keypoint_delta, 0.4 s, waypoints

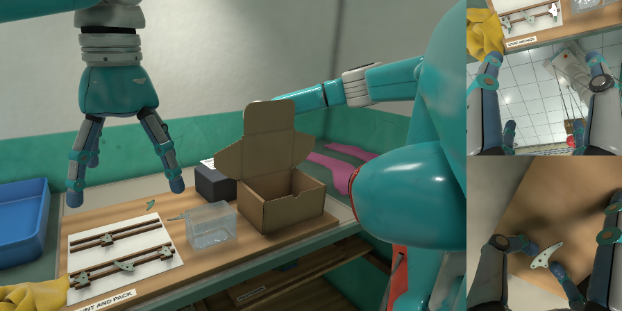R 67 400 805, 0 100 0, -94 0 -33, 23, tips 0 -18 111, 95 0 110, 0 19 111, -95 0 110. L -127 145 318, 0 100 0, 48 0 88, 126, tips 0 73 123, 73 0 123, 0 -73 123, -73 0 123. Base. Camera 415, 0 37 93, 100 0 0

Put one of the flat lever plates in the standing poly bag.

R500501500488500496514500505t500507500i502500498m500492500r498500498 L500500500 B500500500
